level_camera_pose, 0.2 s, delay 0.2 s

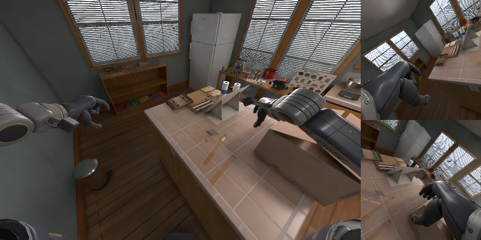R 328 336 395, 10 96 25, 36 -27 89, 60, tips 15 10 124, 21 84 125, 4 84 125, -12 85 122, -27 87 110. L -297 297 354, 9 90 43, -18 43 -88, 40, tips 15 -9 124, 15 -84 125, 6 -44 74, -10 -40 66, -21 -40 59. Base. Head 0 41. Camera 1672, 0 66 75, 100 0 0
R582584349510596525536473589060t500500500i500500500m500500500r500500500l500500500 L426574339509590543482543412040t500500500i500500500m500500500r500500500l500500500 B500500500 E500500

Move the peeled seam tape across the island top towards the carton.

Ll501500499 B596560488
